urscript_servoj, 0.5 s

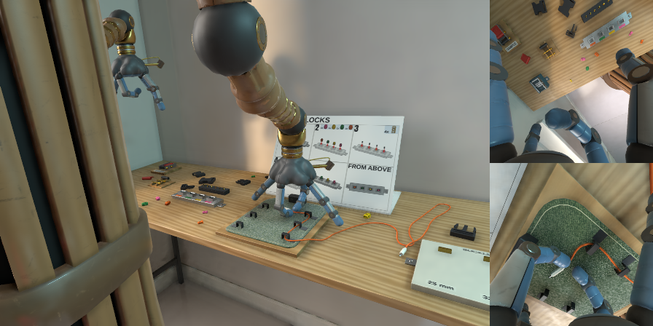R joints 8 0 -7 70 2 -69 -160, 502 -236 13, 2 3 -100, -93 36 0, 12, tips 0 -16 163, 146 0 158, 0 16 163, -146 0 158. L joints 8 9 4 106 -1 -115 78, 577 341 344, 0 0 -100, 0 -100 0, 195, tips 0 110 179, 144 0 159, 0 -110 179, 26 0 114. Torso joints 726. Base. Camera -325 -431 419, 89 36 -27, 36 -93 -8
servoj([0.1334, -0.0033, -0.1243, 1.2284, 0.0319, -1.2075, -2.7977]) # right
rq_move(239) # right
set_thumb([0.000, -0.016, 0.163]) # right
set_index([0.146, 0.000, 0.158]) # right
set_middle([0.000, 0.016, 0.163]) # right
set_ring([-0.146, 0.000, 0.158]) # right
servoj([0.1413, 0.1629, 0.0659, 1.8509, -0.0108, -2.0128, 1.3599]) # left
rq_move(0) # left
set_thumb([0.000, 0.110, 0.179]) # left
set_index([0.144, 0.000, 0.159]) # left
set_middle([0.000, -0.110, 0.179]) # left
set_ring([0.026, 0.000, 0.114]) # left
set_torso([0.726])
set_base([0.000, 0.000, 0.0000])

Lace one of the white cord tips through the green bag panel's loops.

servoj([0.1333, -0.0163, -0.1238, 1.2399, 0.0305, -1.2077, -2.8367]) # right
rq_move(236) # right
set_index([0.146, 0.000, 0.157]) # right
set_middle([0.000, 0.017, 0.164]) # right
set_index([0.146, 0.000, 0.158]) # left
set_base([0.000, 0.000, 0.0002])
